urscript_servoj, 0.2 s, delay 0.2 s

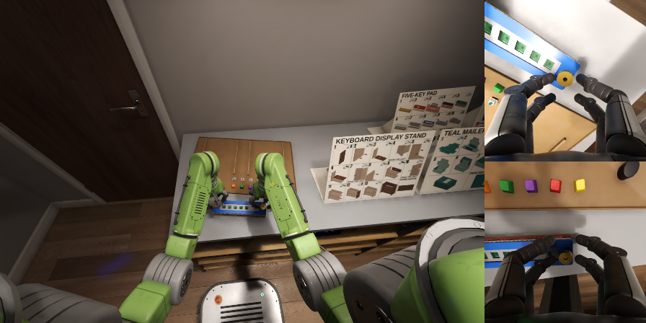R joints -12 -31 76 59 132 130 -117, 434 -125 60, 0 0 -100, -16 -99 0, 31, tips 18 -23 147, 18 24 147, -18 24 147, -18 -24 146. L joints -18 -9 45 75 123 144 73, 461 77 56, 0 0 -100, -39 92 0, 31, tips 19 24 147, 18 -24 147, -18 -23 147, -18 23 147. Torso joints 728. Base. Head -6 52. Camera 107 -7 767, 61 -6 -79, -10 -100 0
servoj([-0.2053, -0.5481, 1.3210, 1.0358, 2.3110, 2.2774, -2.0343]) # right
rq_move(193) # right
set_thumb([0.018, -0.023, 0.147]) # right
set_index([0.018, 0.024, 0.147]) # right
set_middle([-0.018, 0.024, 0.147]) # right
set_ring([-0.018, -0.024, 0.146]) # right
servoj([-0.3071, -0.1599, 0.7835, 1.3124, 2.1495, 2.5118, 1.2816]) # left
rq_move(192) # left
set_thumb([0.019, 0.024, 0.147]) # left
set_index([0.018, -0.024, 0.147]) # left
set_middle([-0.018, -0.023, 0.147]) # left
set_ring([-0.018, 0.023, 0.147]) # left
set_torso([0.728])
set_base([0.000, 0.000, 0.0000])
set_head([-0.0964, 0.9086])

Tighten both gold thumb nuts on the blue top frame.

servoj([-0.2397, -0.5956, 1.4071, 0.9508, 2.3684, 2.1904, -2.7072]) # right
set_index([0.018, 0.023, 0.147]) # right
set_middle([-0.018, 0.023, 0.146]) # right
servoj([-0.3070, -0.1609, 0.7864, 1.3114, 2.1477, 2.5145, 1.2801]) # left
set_thumb([0.019, 0.024, 0.146]) # left
set_base([0.000, 0.000, -0.0001])
set_head([-0.0974, 0.9084])
